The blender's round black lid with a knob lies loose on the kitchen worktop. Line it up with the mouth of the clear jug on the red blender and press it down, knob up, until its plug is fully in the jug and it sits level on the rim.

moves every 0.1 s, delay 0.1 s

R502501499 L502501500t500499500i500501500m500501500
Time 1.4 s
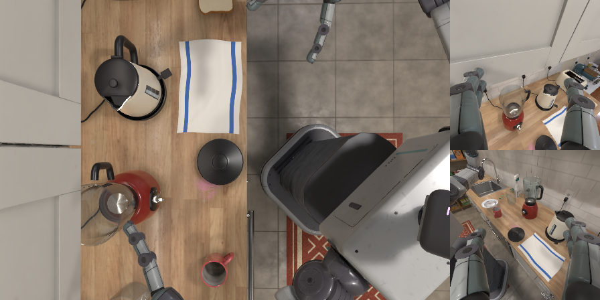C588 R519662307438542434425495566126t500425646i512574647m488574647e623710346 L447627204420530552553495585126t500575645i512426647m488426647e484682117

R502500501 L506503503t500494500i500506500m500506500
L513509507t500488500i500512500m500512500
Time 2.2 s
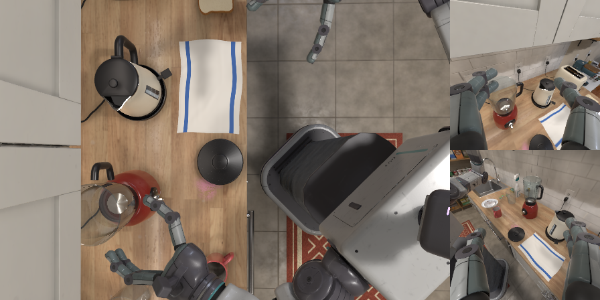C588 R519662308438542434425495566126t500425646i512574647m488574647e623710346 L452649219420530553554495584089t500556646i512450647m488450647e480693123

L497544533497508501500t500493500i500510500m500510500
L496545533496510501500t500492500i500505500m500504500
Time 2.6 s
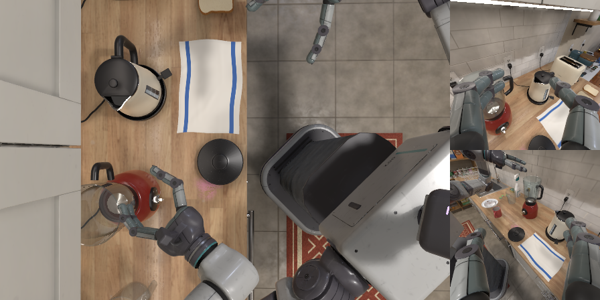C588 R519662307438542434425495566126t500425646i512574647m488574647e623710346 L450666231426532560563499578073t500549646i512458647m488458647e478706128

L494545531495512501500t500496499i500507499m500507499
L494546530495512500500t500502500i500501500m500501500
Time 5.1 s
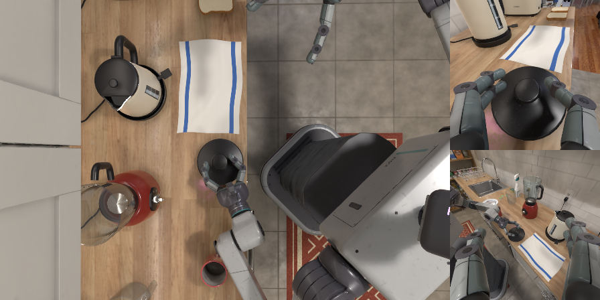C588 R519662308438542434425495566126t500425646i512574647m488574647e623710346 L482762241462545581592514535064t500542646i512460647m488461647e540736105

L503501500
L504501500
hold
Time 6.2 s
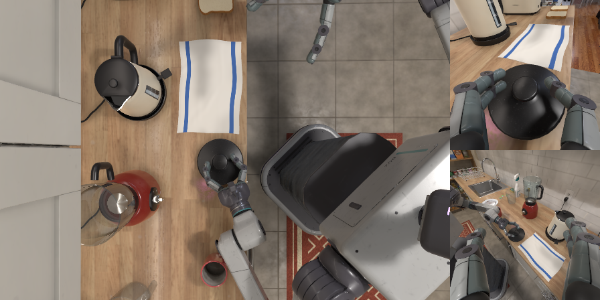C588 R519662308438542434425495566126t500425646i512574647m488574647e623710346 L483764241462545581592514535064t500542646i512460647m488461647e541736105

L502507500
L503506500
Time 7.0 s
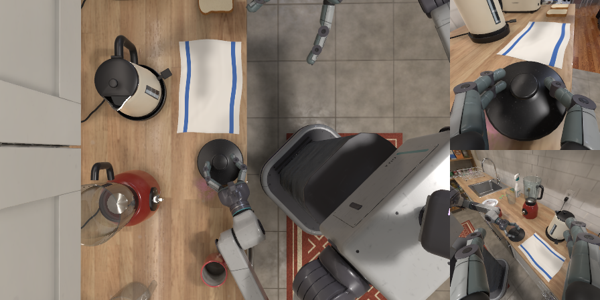C588 R519662307438542434425495566126t500425646i512574647m488574647e623710346 L483767241462545581593514535064t500541646i512460647m488461647e541737105

R503500500
hold
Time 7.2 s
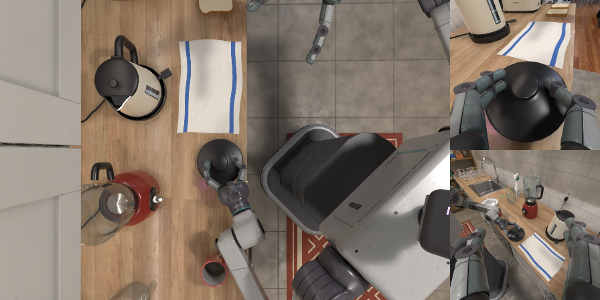C588 R519663307438542434425495566126t500425646i512574647m488574647e623710346 L483767241462545581593514535064t500541646i512460647m488461647e541737105

Lt500497500i500503500m500503500
Lt500491500i500509500m500509500
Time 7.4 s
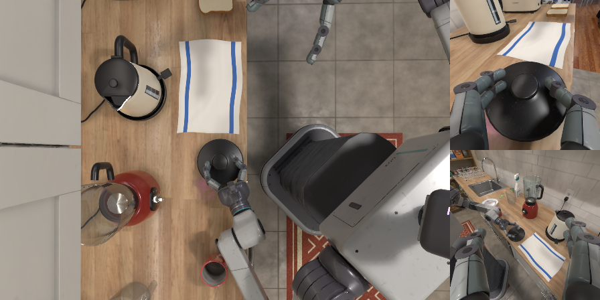C588 R519662307438542434425495566126t500425646i512574647m488574647e623710346 L483766241462545581592514535064t500541646i512460647m488461647e541737105

Lt500488500i500512500m500512500
Lt500499500i500501500m500501500
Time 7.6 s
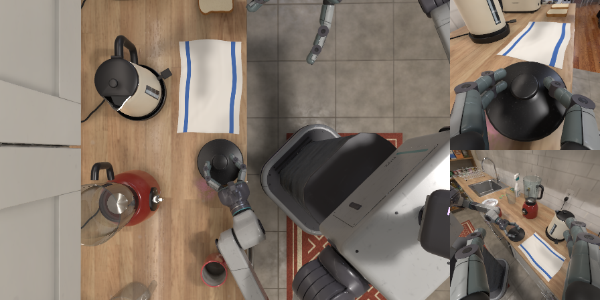C588 R519662307438542434425495566126t500425646i512574647m488574647e623710346 L483767241462545581592514535058t500538646i512463647m488463647e541737105

R503500500 Lt500491498i500507498m500508498
Lt500480494i500514496m500516496
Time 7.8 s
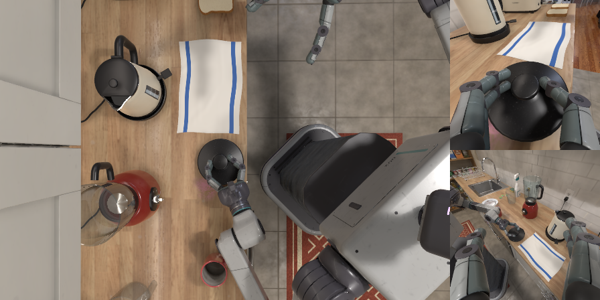C588 R519662307438542434425495566126t500425646i512574647m488574647e623710346 L483767241462545581592514535049t500534646i512468647m488467647e541737105

Lt500470489i500523493m500524493
Lt500473490i500518495m500525493
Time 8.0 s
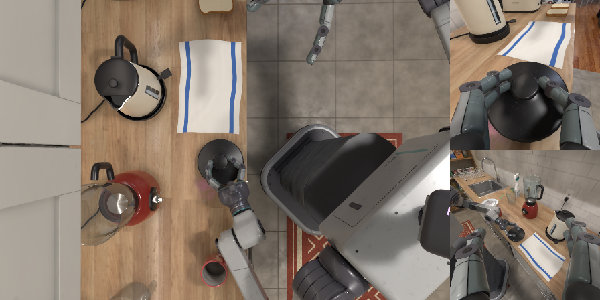C588 R519662307438542434425495566126t500425646i512574647m488574647e623710346 L483767241462545581592514535039t500529644i512477644m488467647e541737105

Lt500477492m500529492
Lt500484495i500501501m500527494
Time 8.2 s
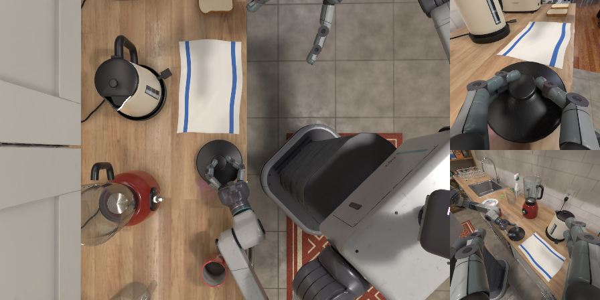C588 R519662307438542434425495566126t500425646i512574647m488574647e623710346 L483766241462545581592514535031t500524643i512489641m488464647e541737105

Lt500488497i500496502m500524495
Lt500491498i500493503m500522496
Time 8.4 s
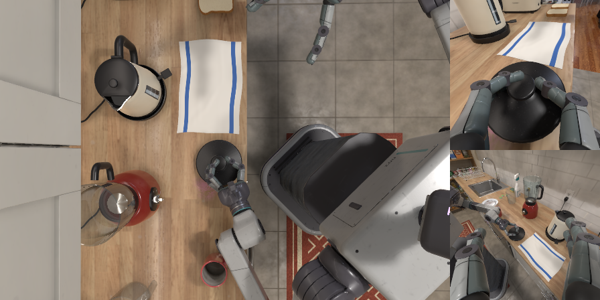C588 R519662307438542434425495566126t500425646i512574647m488574647e623710346 L483766241462545581592514535031t500525644i512490641m488464647e541737105

Lt500493499i500493503m500519497
L502499500t500495499i500493502m500517497
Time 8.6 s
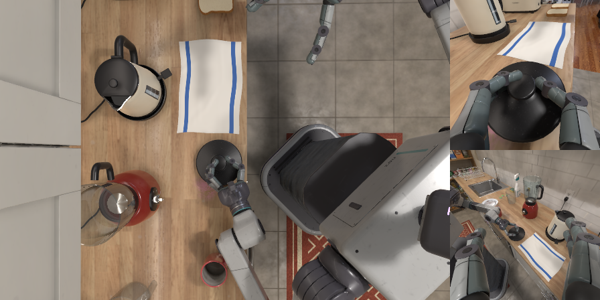C588 R519662307438542434425495566126t500425646i512574647m488574647e623710346 L483767241462545581592514535034t500526644i512486643m488465647e541737105

L501492500t500495499m500515497
L499484501t500495499i500496501m500514497
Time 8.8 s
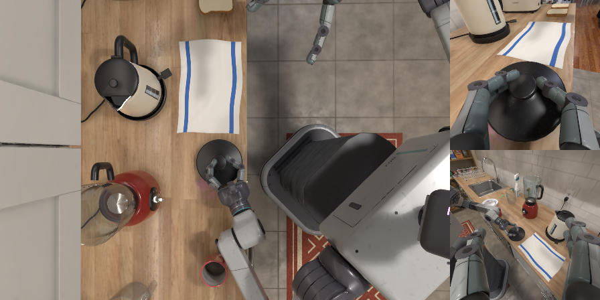C588 R519662307438542434425495566126t500425646i512574647m488574647e623710346 L483766241462546581592514535037t500528645i512482644m488466647e541737105

L493475502m500514497
L487468503t500492498i500499500m500516497
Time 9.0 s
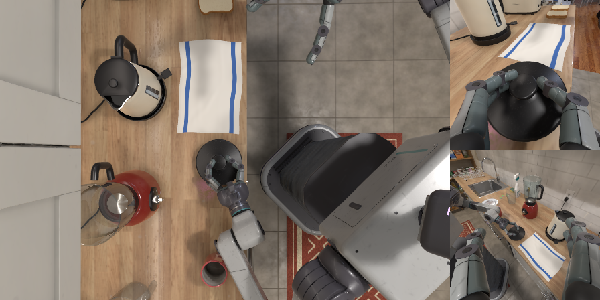C588 R519662307438542434425495566126t500425646i512574647m488574647e623710346 L482763241462546581592514535038t500528645i512480645m488467647e540737105

L479461504
L474457505500500500500t500491498i500501500
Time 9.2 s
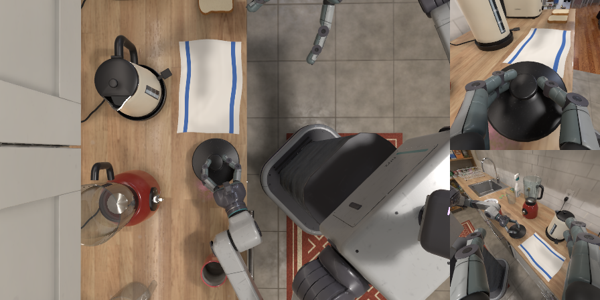C588 R519662307438542434425495566126t500425646i512574647m488574647e623710346 L479757242462546581593514535039t500529645i512479645m488467647e536737106

L470457505
L468458505
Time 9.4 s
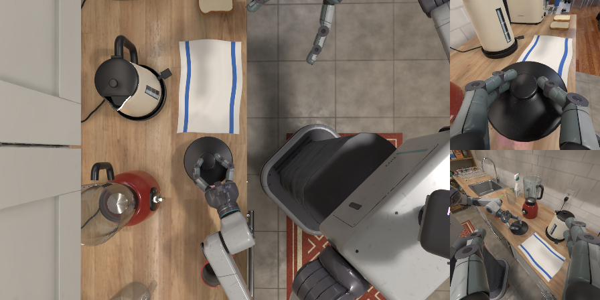C588 R519662307438542434425495566126t500425646i512574647m488574647e623710346 L474748243463546581593514535039t500529645i512479645m488467647e528736107

L467458505
L470458505500499501500
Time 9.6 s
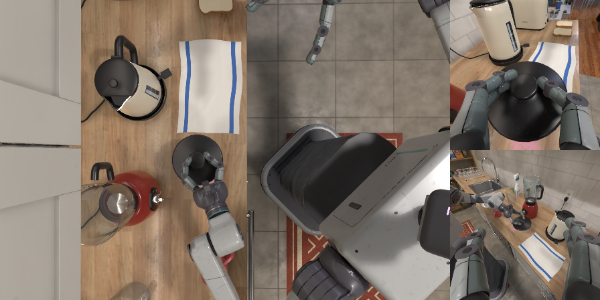C588 R519662307438542434425495566126t500425646i512574647m488574647e623710346 L466739244463546581593513535038t500529645i512480645m488467647e519735109

L473458503500495501500m500513497
L479461502500491500500
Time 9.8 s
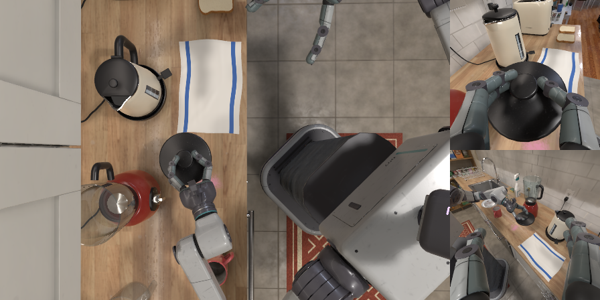C588 R519662307438542434425495566126t500425646i512574647m488574647e623710346 L458728245461546580592514536038t500529645i512480645m488467647e506730113

L485462501500486500500t500492498i500499500
L489463499500483500500
